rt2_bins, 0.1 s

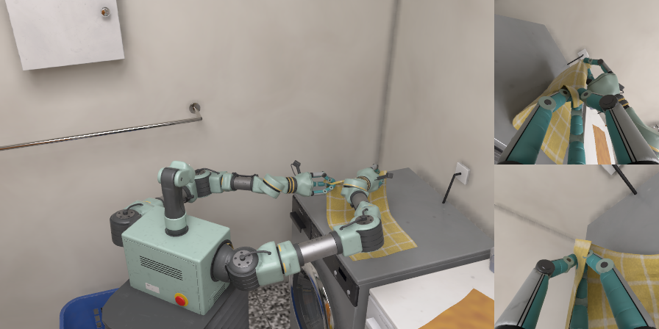R 758 -401 1039, 97 -9 -24, -23 2 -97, 0, tips 0 -5 146, 10 0 149, 5 8 146. L 622 -266 1038, 71 -68 -17, 13 -11 99, 0, tips 0 8 148, 4 -4 147, -6 -4 149. Camera -933 -770 2064, 76 42 -50, 47 -88 -2

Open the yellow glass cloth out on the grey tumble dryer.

0 135 135 118 128 130 129 178 128 128 128 128 128 128 128 128 128 135 135 119 129 129 131 182 128 128 128 128 128 128 128 128 128
